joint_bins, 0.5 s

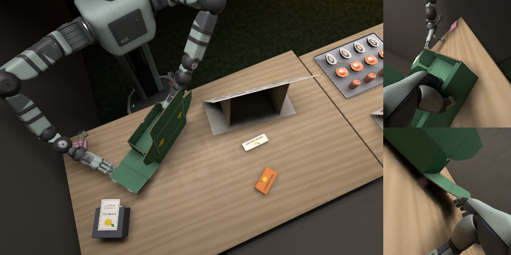R joints 128 59 -11 95 -32 -10 -81, 486 -404 807, 24 13 -96, 84 47 27, 81, tips 13 -31 89, 18 110 89, 4 110 91, -10 111 88. L joints 115 15 38 111 1 4 -73, 429 -27 831, 3 -6 -100, -28 96 -7, 3, tips 13 -33 103, 17 -50 104, 4 -48 103, -10 -46 100. Torso joints 687. Base. Camera 883 -129 1732, -33 15 -93, 54 84 -6

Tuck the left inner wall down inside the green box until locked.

129 128 128 128 129 127 129 255 128 128 128 128 128 128 128 128 128 128 128 128 101 167 120 141 74 142 68 0 128 128 128 128 128 128 128 128 128 128 128 128 126 128 128 128
